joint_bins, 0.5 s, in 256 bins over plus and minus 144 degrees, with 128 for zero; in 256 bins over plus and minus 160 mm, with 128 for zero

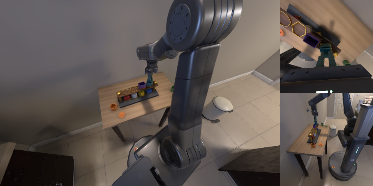R joints -75 33 86 0 62 -41, 248 450 1016, 0 0 -100, 90 44 0, 12. Torso joints 485. Base. Head 54 52. Camera -127 63 1519, 35 50 -79, 81 -58 0

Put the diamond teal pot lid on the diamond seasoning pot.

128 129 128 128 127 128 0 128 128 128 128 128 128
